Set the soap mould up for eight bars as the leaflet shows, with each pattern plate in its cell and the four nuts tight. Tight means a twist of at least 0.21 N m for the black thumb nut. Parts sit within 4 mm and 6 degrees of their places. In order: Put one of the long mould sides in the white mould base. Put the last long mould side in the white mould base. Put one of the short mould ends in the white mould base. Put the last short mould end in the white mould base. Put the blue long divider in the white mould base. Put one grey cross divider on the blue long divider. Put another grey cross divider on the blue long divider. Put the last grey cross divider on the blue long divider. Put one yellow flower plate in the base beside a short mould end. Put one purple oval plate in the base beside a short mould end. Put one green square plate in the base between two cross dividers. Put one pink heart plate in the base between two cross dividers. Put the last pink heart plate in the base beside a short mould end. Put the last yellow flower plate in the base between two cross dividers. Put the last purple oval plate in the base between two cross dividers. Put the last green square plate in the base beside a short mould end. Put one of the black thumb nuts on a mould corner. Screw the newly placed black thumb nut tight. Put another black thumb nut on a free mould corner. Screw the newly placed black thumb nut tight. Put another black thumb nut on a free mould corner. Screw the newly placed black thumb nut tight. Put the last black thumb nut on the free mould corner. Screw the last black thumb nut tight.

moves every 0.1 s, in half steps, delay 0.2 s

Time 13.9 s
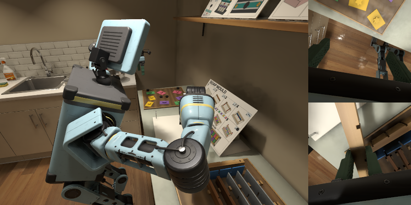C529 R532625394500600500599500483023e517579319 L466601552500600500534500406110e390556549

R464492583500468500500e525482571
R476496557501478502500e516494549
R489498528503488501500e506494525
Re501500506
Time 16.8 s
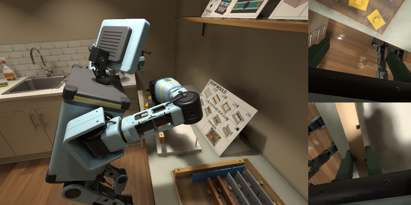C529 R497640445500600499600500509023e525576373 L466601552500600500534500406110e390556549

R500510500
R500510500
R500508500
R500510500
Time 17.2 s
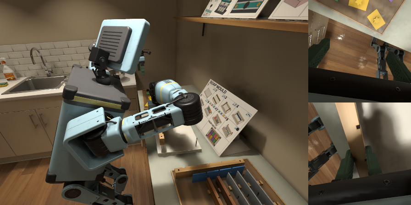C529 R497642445500600499600500509023e525578373 L466601552500600500534500406110e390556549

R500510500
R500510500
R500510500
R500510500
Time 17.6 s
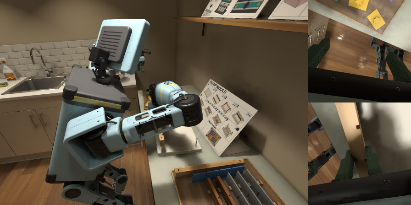C529 R497645445500600499600500509023e526579374 L466601552500600500534500406110e390556549

R500510500
R500510500
R500510500
R500508500
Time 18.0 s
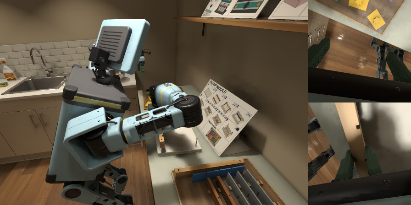C529 R497647445500600499600500509023e526581374 L466601552500600500534500406110e390556549

R500508500
R499510498
R499510498
R500510500
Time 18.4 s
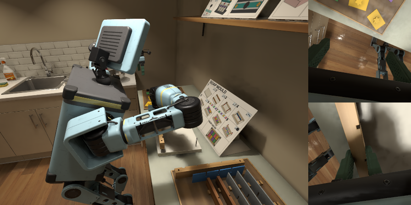C529 R497650445500600499600500509023e526582374 L466601552500600500534500406110e390556549

R500510500
R500510500
R500510500
R500510500
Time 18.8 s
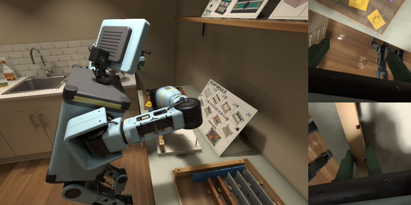C529 R497652445500600499600500509023e526583374 L466601552500600500534500406110e390556549

R500510500
R500506500
hold
hold
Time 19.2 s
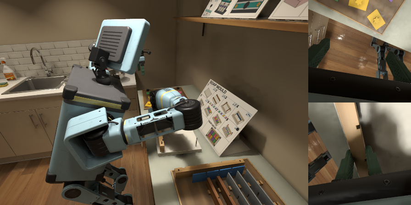C529 R497654445500600499600500509023e526585375 L466601552500600500534500406110e390556549

R500500500500500500515
R500500500500500500510
hold
hold
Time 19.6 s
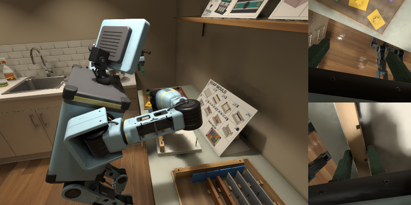C529 R497654445500600499600500509033e526585375 L466601552500600500534500406110e390556549

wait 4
R500492500
R500470500
R502448496500502500500e497468488
R516432481500512500500e497458469
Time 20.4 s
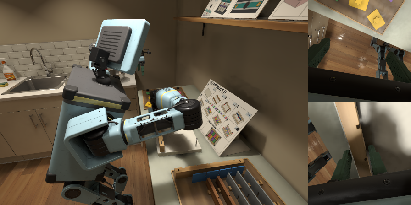C529 R497650445500600499600500509033e526583374 L466601552500600500534500406110e390556549

R532430461500526500500e500460443
R554458436500542500500e501476417
R574490414500556500500e501496396
R579508404498562501500e497508389
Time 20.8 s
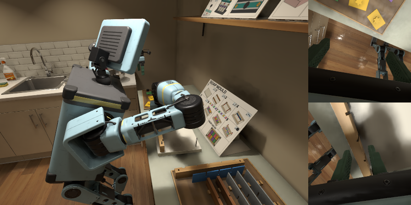C529 R504638437500600500599500490033e526575362 L466601552500600500534500406110e390555549

R579506404500564500500e488504392
R579506404499562498500
R580506406499562498500
R580508406498564501500
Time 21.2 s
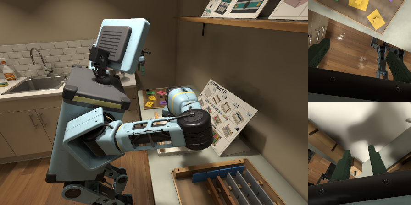C529 R525640413500600500580500440033e524577338 L466601552500600500534500406110e390555549

R580506406498562501500
R580508406499562498500e469510430
R580510406499560498500e469508439
R577516408499552498500
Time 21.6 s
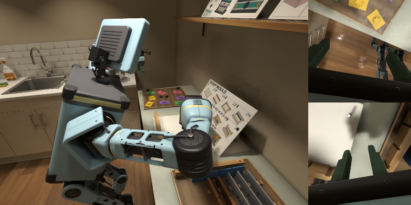C529 R540641394500600500548500412033e518581321 L466601552500600500534500406110e390555549

R571522414499542498500
R555524433500530500500
R538520455500518500500
R520510478
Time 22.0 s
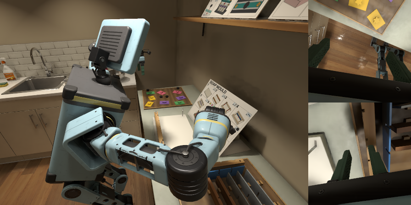C529 R555646376500600501517501401033e513585312 L466601552500600500534500406110e390556549

hold
hold
hold
hold
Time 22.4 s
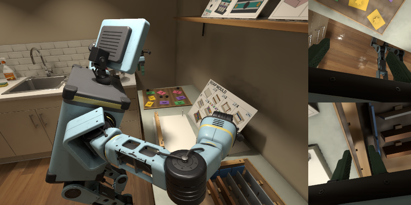C529 R558647374500600500514500401033e513586311 L466601552500600500534500406110e390555549

hold
R500518500
R500534500
R500538500
R500534500
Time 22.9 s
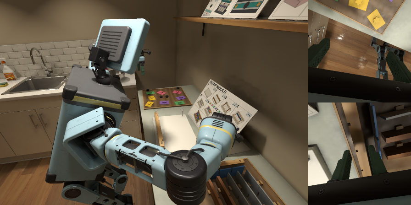C529 R558651374500600500514500401033e513587311 L466601552500600500534500406110e390555549

R500532500
R500528500
R500518500e502498503
R500506500
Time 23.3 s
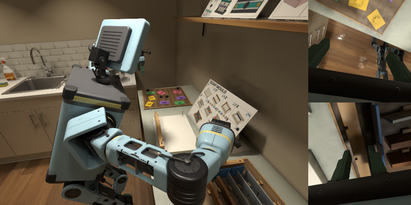C529 R558658374500600500514500401033e514590311 L466601552500600500534500406110e390555549

hold
hold
R500500500500500500466
hold
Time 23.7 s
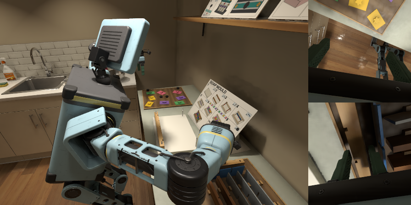C529 R558659374500600500514500401033e514589312 L466601552500600500534500406110e390555549

hold
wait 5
R500498500
R500486500
R500468500
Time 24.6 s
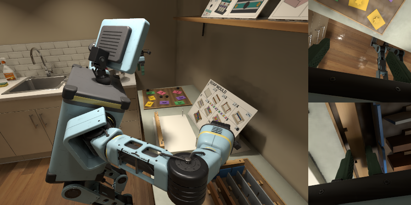C529 R558659374500600500514500401023e514589312 L466601552500600500534500406110e390555549

R501442502
R498418501
R490396504500496500500
R475392513500488500500
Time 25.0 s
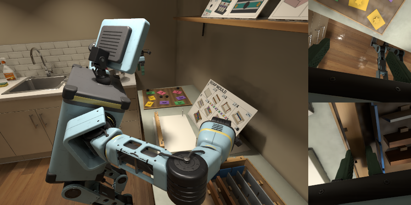C529 R558647374500600500514500401023e513585311 L466601552500600500534500406110e390555549

R442416529498470501500e491462501
R414444544498454501500
R410464556500444500500
R422472564500440500500
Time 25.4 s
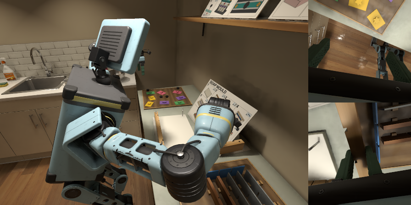C529 R549630378500600500530500405023e511578311 L466601552500600500534500406110e390556549

R443484568500438500500
R462488575501438502500
R480494578501438502500
R496498580500438500500e531486570
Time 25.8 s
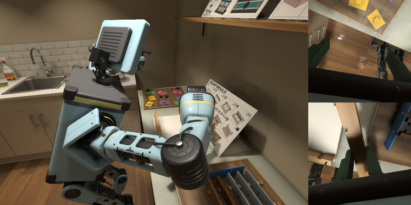C529 R533624394500600500574500432023e515575319 L466601552500600500534500406110e390556549

R503498581500440500500e529488574
R504498582500440500500e526494573
R504500580500440500500e523500575
R503500573502444499500e517500569
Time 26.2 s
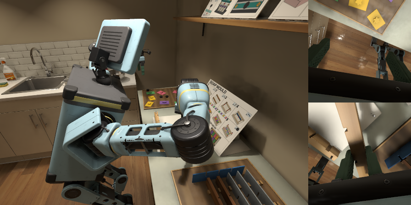C529 R532624410500600499595500468023e522573335 L466601552500600500534500406110e390555549

R502498557502456499500
R503498538502470499500
R501500521500486500500
R501498506500496500500
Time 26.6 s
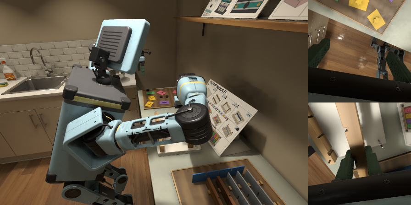C529 R533624424500600500600500506023e525573348 L466601552500600500534500406110e390556549

R500498500
hold
hold
hold
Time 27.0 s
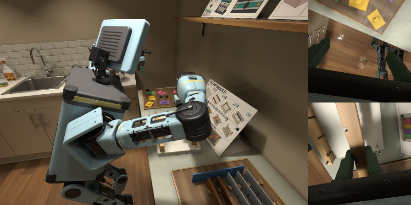C529 R533624426500600500600500510023e525573349 L466601552500600500534500406110e390556549

R509506518
R520514540
R531524565
R539530582
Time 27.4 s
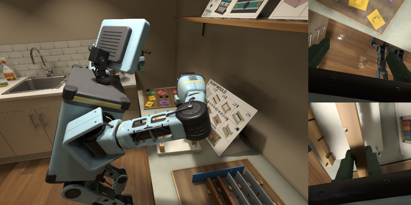C529 R535626430500600500600500510023e526574353 L466601552500600500534500406110e390556549

R538532580500500500500
R533530569
R522528543
R510526520
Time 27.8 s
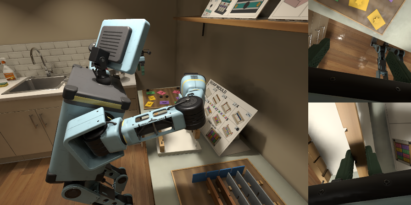C529 R543633448499600500600501510023e526579371 L466601552500600500534500406110e390556549

R503516505
R501504502
hold
hold
